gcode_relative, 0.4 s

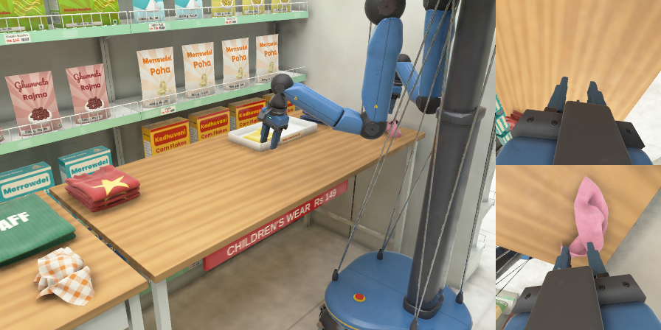R 301 -388 919, 14 1 -99, 55 -83 6, 34. L 389 371 943, 26 -1 -97, -96 5 -26, 40. Base. Camera -518 1423 1454, 64 -66 -40, -72 -69 -1

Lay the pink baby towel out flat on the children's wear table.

T1 G91 G1 X-7.4 Y-2.7 Z-4.4 A-0.6 B1.4 C13.2 S31.6
